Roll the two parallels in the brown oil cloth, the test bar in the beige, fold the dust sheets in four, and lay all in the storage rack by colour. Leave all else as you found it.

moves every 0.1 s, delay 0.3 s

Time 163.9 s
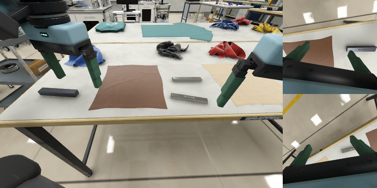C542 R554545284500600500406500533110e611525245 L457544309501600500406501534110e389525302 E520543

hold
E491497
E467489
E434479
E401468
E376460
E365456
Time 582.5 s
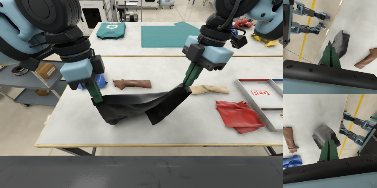C552 R535565309484597482534489407003e611516281 L466566296511597479482523596003e389536291 E500552

R495483481496506498500 L495484501499508497500e497489496
R496490488497504498500 L496490500499505499500e498492497
R498495495 L498495500e498493497
hold
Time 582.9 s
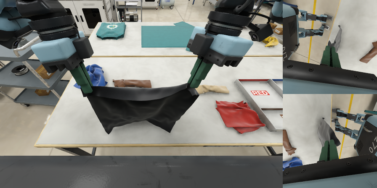C552 R533556298486596478523481404003e610510279 L463556297513596476497525597003e387530288 E500552

L500500500500500500500
R500500500
hold
hold
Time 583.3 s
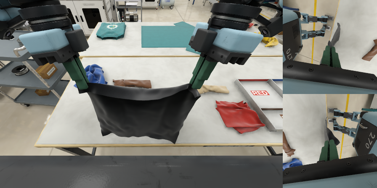C552 R532554296486596476520479404003e610509279 L462554297513596475501525597003e386528288 E500552

hold
hold
hold
hold
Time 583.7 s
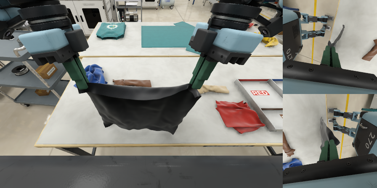C552 R532554296486596476520479404003e610509279 L462554297513596475501525597003e386528288 E500552

hold
hold
hold
hold
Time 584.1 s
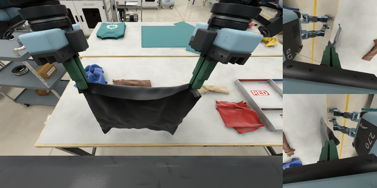C552 R532554296486596476520479404003e610509279 L462554297513596475501525597003e386528288 E500552

hold
hold
hold
hold
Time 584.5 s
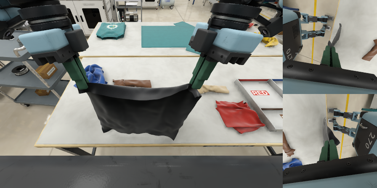C552 R532554296486596476520479404003e610509279 L462554297513596475501525597003e386528288 E500552

hold
hold
hold
hold
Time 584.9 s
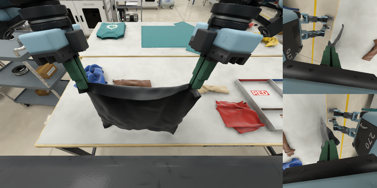C552 R532554296486596476520479404003e610509279 L462554297513596475501525597003e386528288 E500552

hold
hold
hold
hold
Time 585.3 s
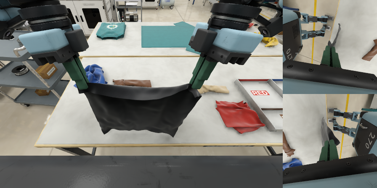C552 R532554296486596476520479404003e610509279 L462554297513596475501525597003e386528288 E500552

hold
hold
hold
hold
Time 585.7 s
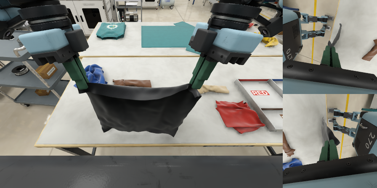C552 R532554296486596476520479404003e610509279 L462554297513596475501525597003e386528288 E500552

hold
hold
hold
hold
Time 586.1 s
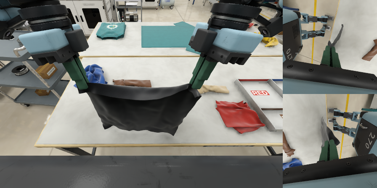C552 R532554296486596476520479404003e610509279 L462554297513596475501525597003e386528288 E500552

hold
hold
hold
hold
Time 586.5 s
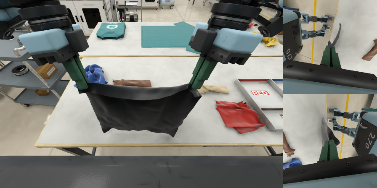C552 R532554296486596476520479404003e610509279 L462554297513596475501525597003e386528288 E500552

hold
hold
hold
hold
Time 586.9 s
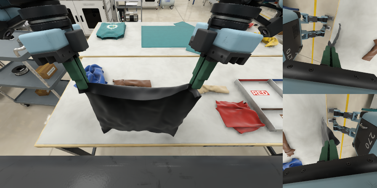C552 R532554296486596476520479404003e610509279 L462554297513596475501525597003e386528288 E500552

hold
hold
hold
R500505504500501500500 L500506504501500499500
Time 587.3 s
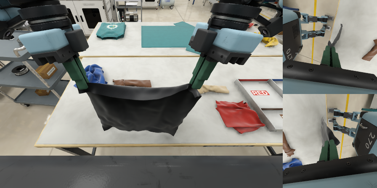C552 R532554296486596476520479404003e610509279 L462554297513596475501525597003e386528288 E500552

R500511509501501500500 L499512509502501499500
R500519517502502500500 L499519516503501499500
R501523524503503500500 L500524522504500499500
R501522530503503500500 L500523528504500500500
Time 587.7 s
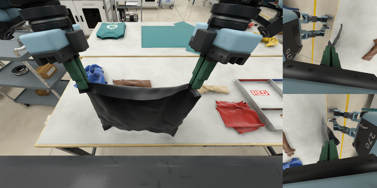C552 R532555297486596477520480404003e610510280 L462556298514596476501524597003e386530288 E500552

R501518533505501500500 L500520532505500500500
R499517534506501500500 L501519534506499500500
R497517532506501500500 L500519533506499500500
R498521530506501500500 L500521530506499500500e503506503
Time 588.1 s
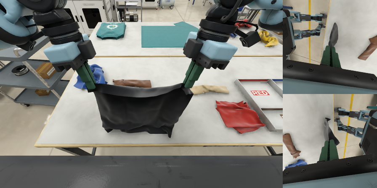C552 R532564308485597481516483403003e608515283 L462565308514597481502519598003e387535289 E500552

R500526528506501500500e494507507 L499523527506499500500
R501529526507501500500e496508507 L499525527507499500500
R501528525507501500500 L499527527507499500500
R501529526506501500500 L499528525507499500500
